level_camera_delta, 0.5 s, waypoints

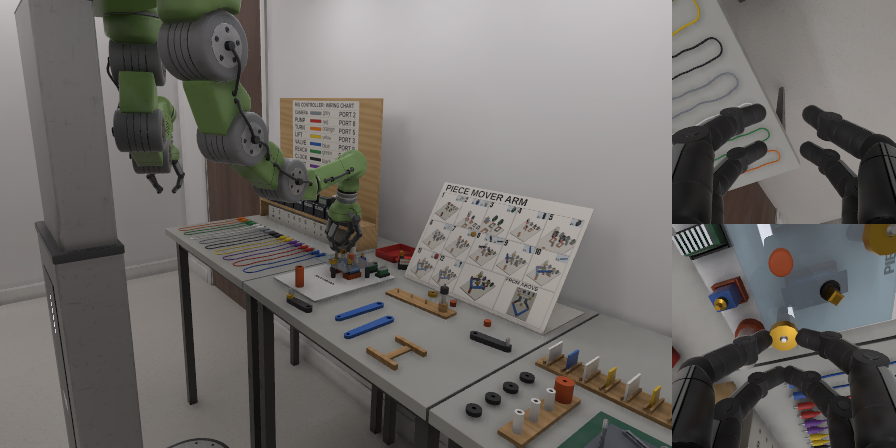R 22 412 1316, -8 98 18, -92 0 -40, 18, tips 18 -17 146, 18 18 146, -18 5 145, -18 -5 145. L -561 285 1521, 0 100 0, -98 0 -21, 30, tips 18 23 147, 18 -23 147, -18 -23 146, -18 23 147. Base. Camera 480, 0 25 97, 100 -2 0

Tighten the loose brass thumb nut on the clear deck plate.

R502499502501523500485t501526487i499465481m500469478r500531478 L500500500500500500499t500500500i500500500m500500500r500500500 B500500500
